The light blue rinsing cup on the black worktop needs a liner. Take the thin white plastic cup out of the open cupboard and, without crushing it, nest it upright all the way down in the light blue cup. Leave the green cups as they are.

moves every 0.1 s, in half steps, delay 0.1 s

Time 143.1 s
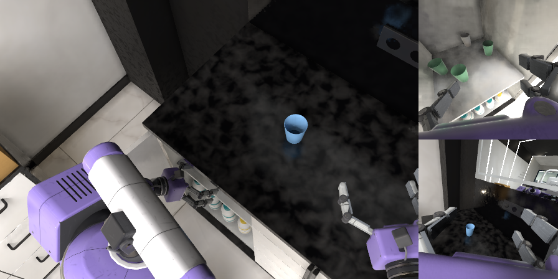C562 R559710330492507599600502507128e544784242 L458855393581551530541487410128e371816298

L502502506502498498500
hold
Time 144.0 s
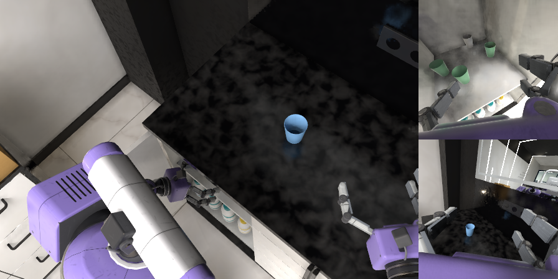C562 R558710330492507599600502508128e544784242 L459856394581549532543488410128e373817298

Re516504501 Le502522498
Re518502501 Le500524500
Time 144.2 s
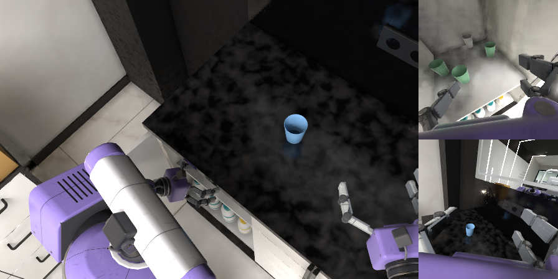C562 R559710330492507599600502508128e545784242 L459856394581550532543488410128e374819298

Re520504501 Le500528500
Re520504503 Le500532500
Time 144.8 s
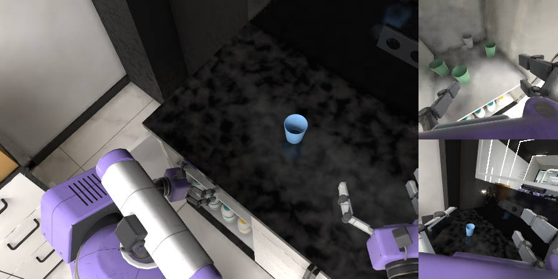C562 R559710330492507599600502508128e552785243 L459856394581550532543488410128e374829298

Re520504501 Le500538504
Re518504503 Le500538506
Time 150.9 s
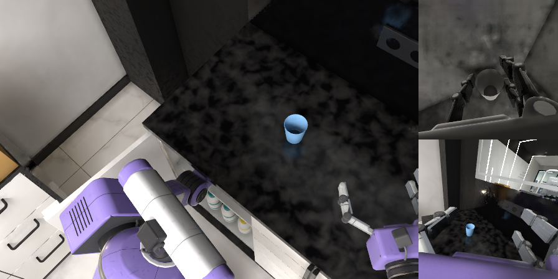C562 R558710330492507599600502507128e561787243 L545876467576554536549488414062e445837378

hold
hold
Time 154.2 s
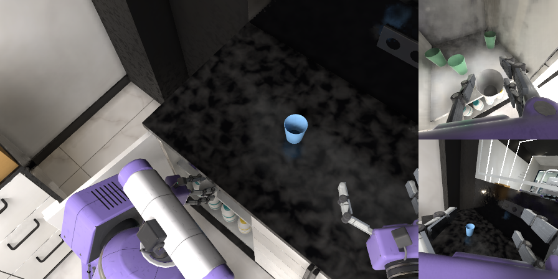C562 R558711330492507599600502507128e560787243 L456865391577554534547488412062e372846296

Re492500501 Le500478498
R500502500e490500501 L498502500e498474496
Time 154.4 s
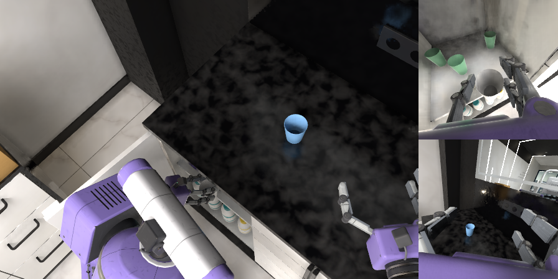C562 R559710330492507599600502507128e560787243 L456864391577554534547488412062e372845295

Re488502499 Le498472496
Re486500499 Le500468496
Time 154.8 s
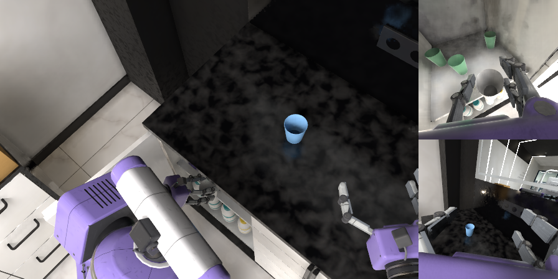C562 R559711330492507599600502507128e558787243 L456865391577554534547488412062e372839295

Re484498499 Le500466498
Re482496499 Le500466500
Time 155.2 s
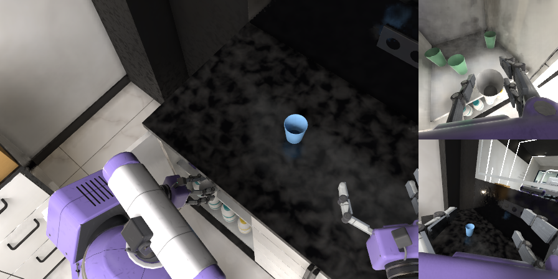C562 R559711330492507599600502507128e554786243 L456865391577554534547488412062e371831294

Re480494497 Le500466502
R500500500e480494499 Le502466502
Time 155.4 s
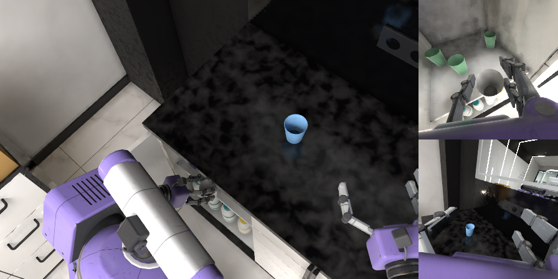C562 R559711330492507599600502508128e552786243 L456865391577554534547488412062e371828294

Re482494499 L500498500e502470502
R500500500e486494499 Le500476502
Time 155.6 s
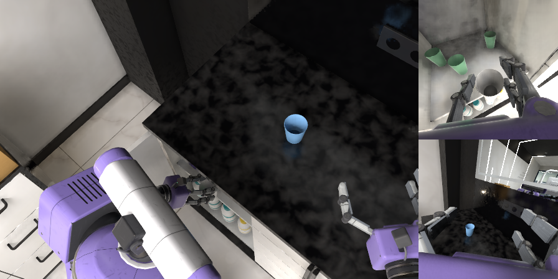C562 R559711330492507599600502507128e549786243 L456865391577554534547488412062e371824295

Re490496499 Le500484502
R500498500e494496500 Le500488502
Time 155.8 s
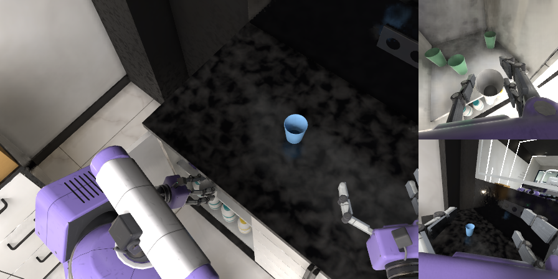C562 R559711330492507599600502508128e548785243 L456865391577554534547488412062e371821295

Re496496500 L500498500
hold
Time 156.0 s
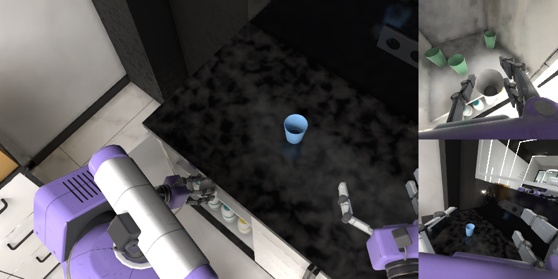C562 R559711330492507599600502508128e547785243 L456865391577554534547488412062e371820295

hold
hold
hold
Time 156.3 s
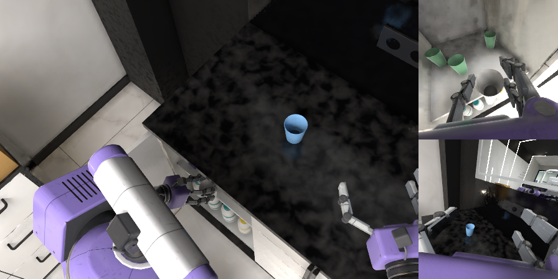C562 R559711330492507599600502508128e546785243 L456865391577554534547488412062e371819295

L489478489500502498500
L475454480500504496500
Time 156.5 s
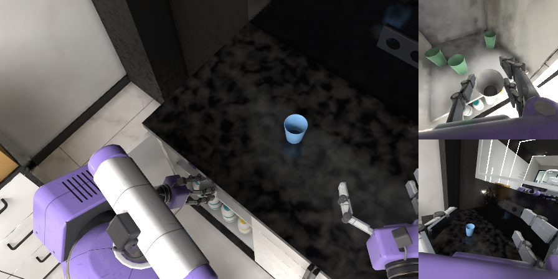C562 R559711330492507599600502508128e547785243 L456865391577554534547488412062e371819295

L464434473502508496500
L456420473502510494500
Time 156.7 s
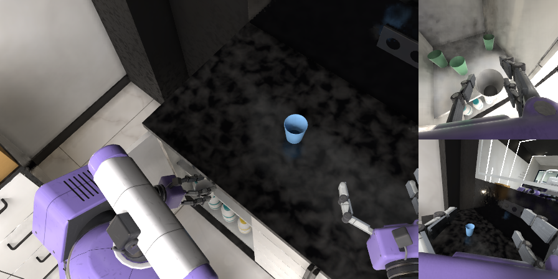C562 R559711330492507599600502508128e547785243 L452858388578553532545488411062e368818293

L452412473502514494500e432468493
L450408476502518494500e427468507
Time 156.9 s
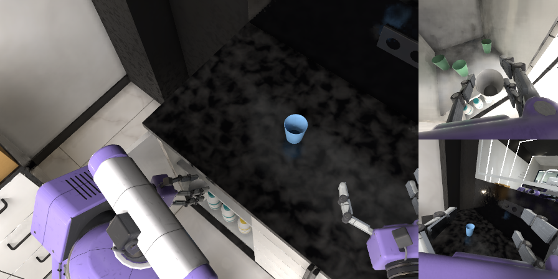C562 R559711330492507599600502508128e547785243 L447849385581551529541488410062e362814292

L449406480502524496500e420468528
L451406487500526496500
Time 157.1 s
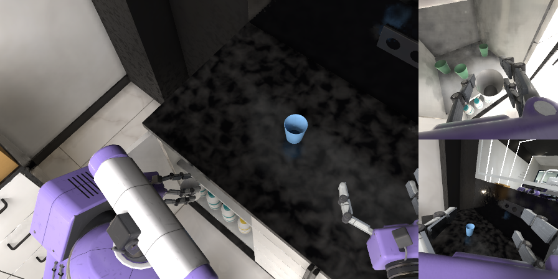C562 R559711330492507599600502508128e547785243 L441839382583550524534488407062e354811292

L452404493500530498500
L456402497500532500500
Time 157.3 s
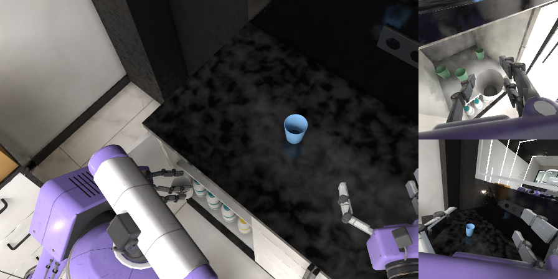C562 R559710330492507599600502508128e547785243 L436829381586549515525488404062e345807296

L462400501500534500500
L467398508500536502500
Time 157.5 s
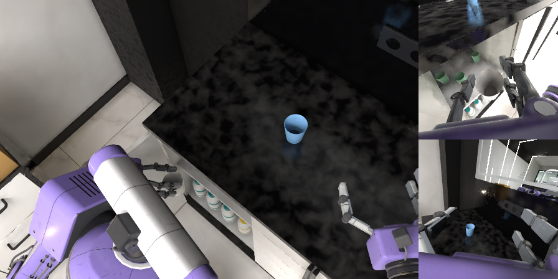C562 R559710330492507599600502508128e547785243 L432821381586550508516488402062e335803305

L479396513500538504500
L493394516500536504500
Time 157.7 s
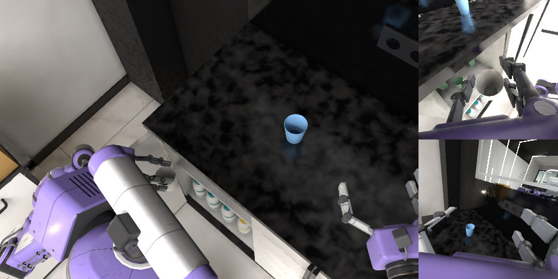C562 R559710330492507599600502508128e547785243 L428810381586551496503488401062e328798317

R500500500 L515396517500530504500
L535400518502524504500
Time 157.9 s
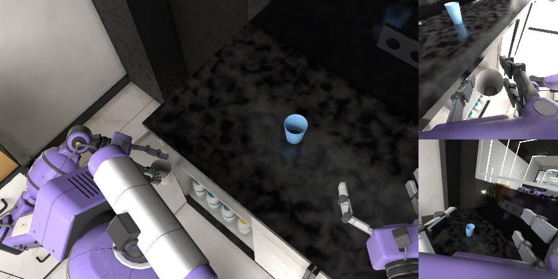C562 R558710330492507599600502508128e547785243 L427798383583553484490487401062e323794332

L557410518502514502500
L571420517502506502500
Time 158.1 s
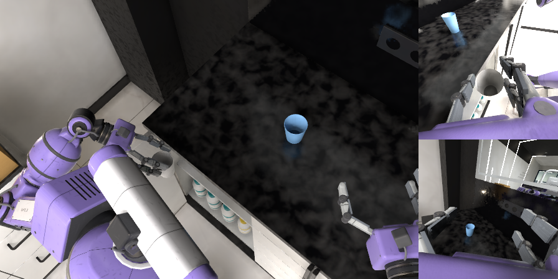C562 R558710330492507599600502508128e547785243 L431788384580555477481487403062e323789349

L583430516500500500500
L589436516500494500500
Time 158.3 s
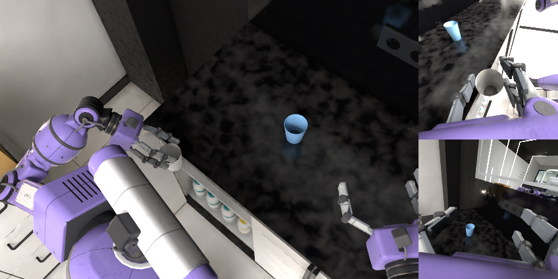C562 R558710330492507599600502507128e547785243 L440777386579556475478487403062e325785364

L595444517500490500500
L597450517502486498500e553438604
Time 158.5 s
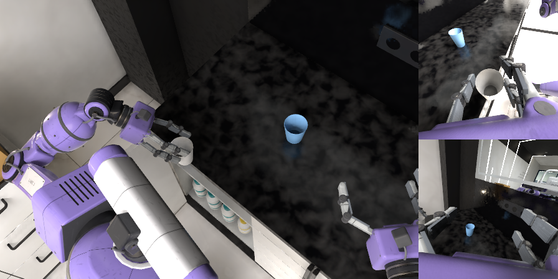C562 R558710330492507599600502507128e547785243 L450771388579557477481487403062e330779377

L599456519502482498500e555430596
L603460517500480498500e562414593
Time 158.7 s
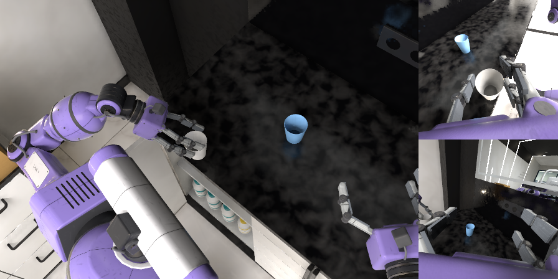C562 R558710330492507599600502507128e547785243 L458767389579557480485487402062e336771389

L605464519500478498500
L603468519500476496500e565380573
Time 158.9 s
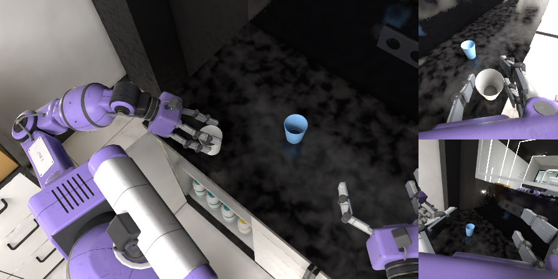C562 R558710330492507599600502507128e547785243 L469763390580558486492487401062e343762399

L587474520500478496500e566404555
L571478519502480496500e577482545
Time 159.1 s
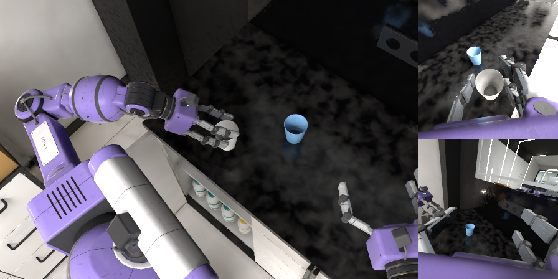C562 R559710330492507599600502507128e547785243 L483760393582558495502487401062e350748408

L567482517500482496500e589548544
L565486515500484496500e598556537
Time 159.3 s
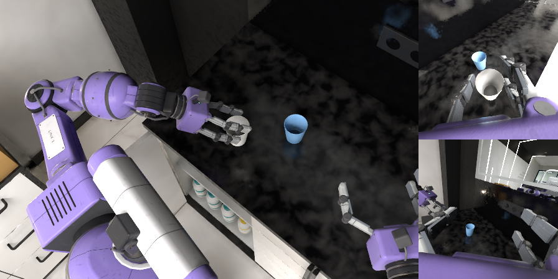C562 R558710330492507599600502507128e546785243 L490758394582557501509488401062e358745413

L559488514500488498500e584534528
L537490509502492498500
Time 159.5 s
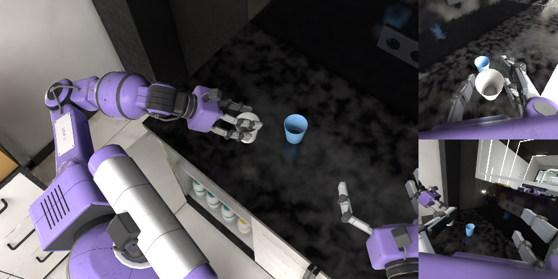C562 R559710331492507599600502507128e547785243 L497757396582556505514487402062e369751417

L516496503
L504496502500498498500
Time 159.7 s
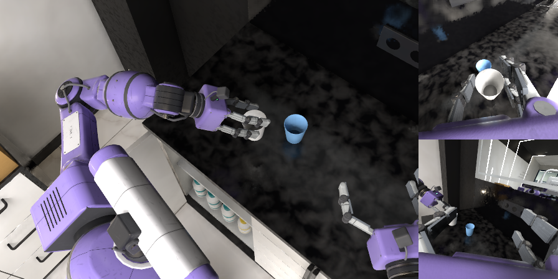C562 R559711330492507599600502507128e547785243 L500756396582556507516488402061e375753419

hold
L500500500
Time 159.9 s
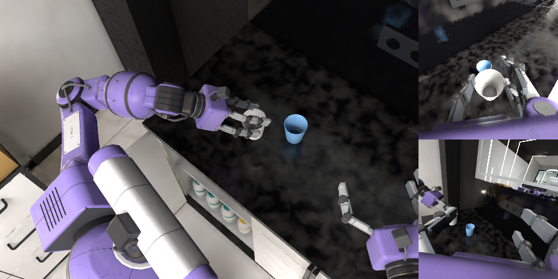C562 R558710330492507599600502507128e547785243 L501756397583556507517488402061e376753419

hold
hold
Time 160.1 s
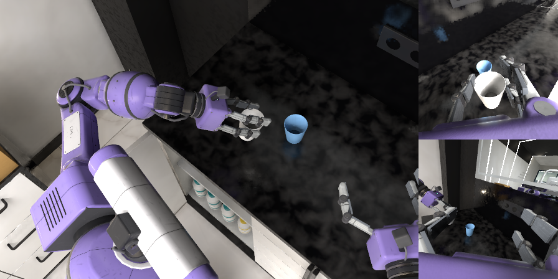C562 R559710330492507599600502507128e547785243 L501756397583556507517487402060e376753419

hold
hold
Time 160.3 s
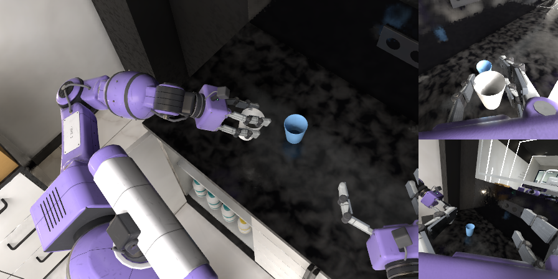C562 R558710330492507599600502508128e547785243 L501756397583556507517487402060e376753419

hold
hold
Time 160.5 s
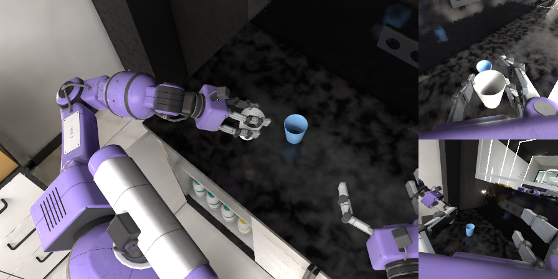C562 R558710330492507599600502508128e547785243 L501756397583556507517487402060e376753419

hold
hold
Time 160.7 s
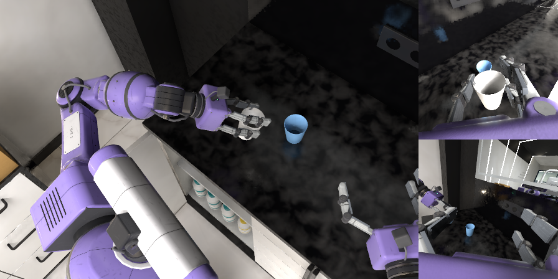C562 R558710330492507599600502508128e547785243 L501756397583556507517488402060e376753419

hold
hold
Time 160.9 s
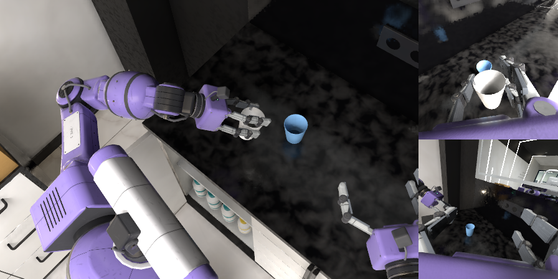C562 R558710330492507599600502508128e547785243 L501756397583556507517488402060e376753419

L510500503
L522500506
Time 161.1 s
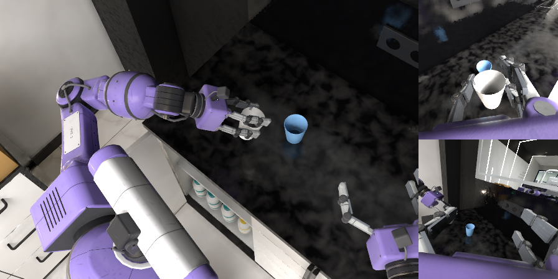C562 R558710330492507599600502508128e547785243 L501756397583556507517488402060e376753419

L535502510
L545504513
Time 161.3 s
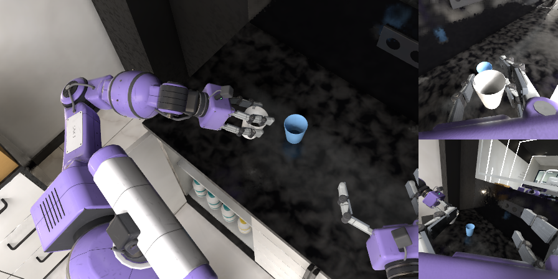C562 R558710330492507599600502507128e547785243 L504756397583556507517488402061e379754419

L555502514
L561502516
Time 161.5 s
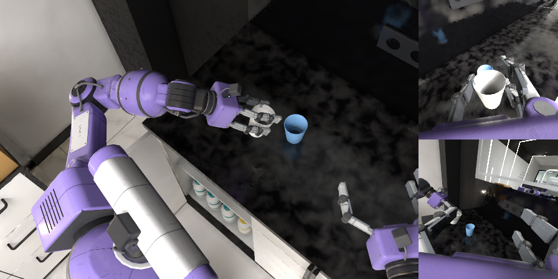C562 R558710330492507599600502507128e547785243 L509756399583556507517487402061e384756420

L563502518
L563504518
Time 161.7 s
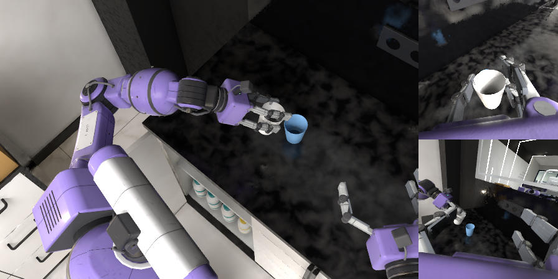C562 R558710330492507599600502507128e547785243 L514757400583556507517487402061e391758421

L563506516
L561506516
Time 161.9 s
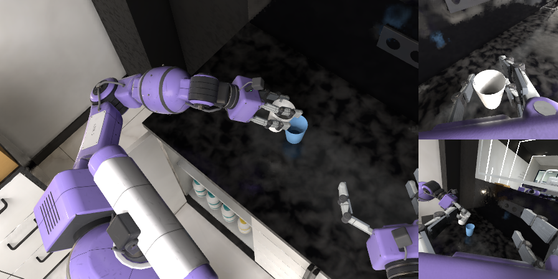C562 R558710330492507599600502507128e547785243 L523757402582556507517487402061e398759421

L555506516
L547508515
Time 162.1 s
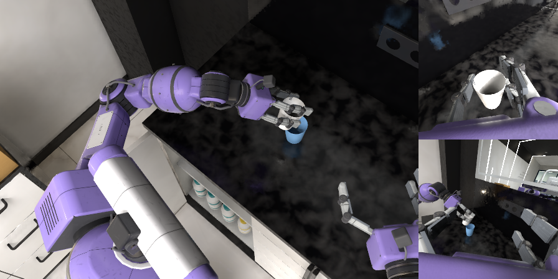C562 R559710330492507599600502507128e547785243 L530758404582556507517487402061e405760421

L533506510
L522502506
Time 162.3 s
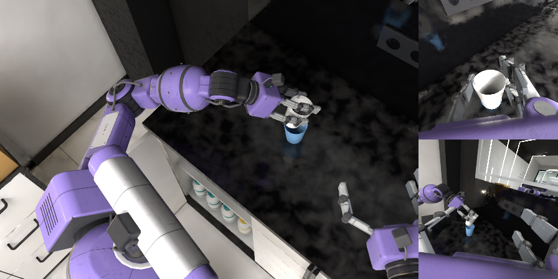C562 R559710330492507599600502507128e547785243 L535759406582556507517488402061e409761420

L512502503
L508502503
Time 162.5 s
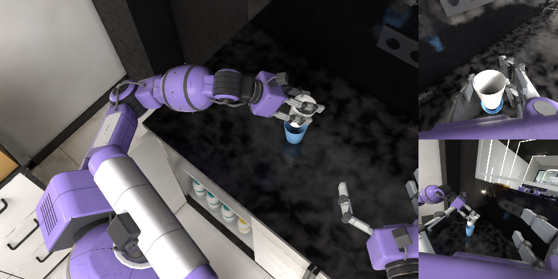C562 R559710330492507599600502507128e547785243 L537759406583556507517487402060e412761420

hold
hold
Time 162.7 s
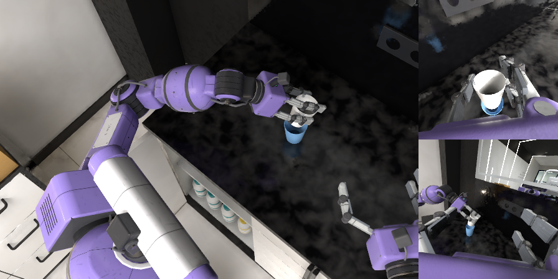C562 R558710330492507599600502507128e547785243 L537759406583556507517488402060e412762420

hold
L496506500500500494500
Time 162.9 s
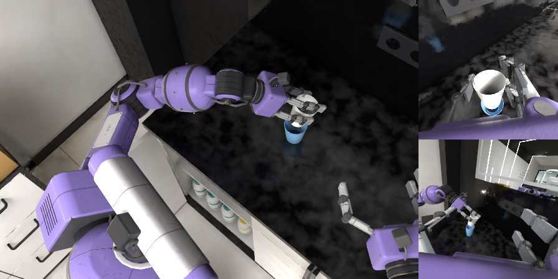C562 R559710330492507599600502508128e547785243 L537759406583556507517488402060e413762420

L492510499503500490500
L490514499503500488500
